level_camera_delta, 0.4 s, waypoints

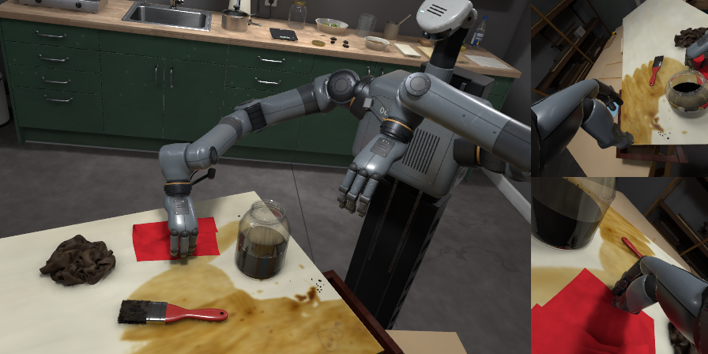R -91 757 831, -1 100 -1, 29 -1 -96, 3, tips 16 35 124, 24 54 125, 6 55 125, -13 55 121. L 258 495 752, 0 100 1, 62 -1 79, 58, tips 17 -10 124, 27 -84 125, 6 -84 125, -16 -84 121. Camera 1684, 7 53 84, 99 -14 0

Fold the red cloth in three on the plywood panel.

R498504504500501500497t501509500i499494498m500492500r501492500 L499501500501499501499t500500500i500500500m500500500r500501500
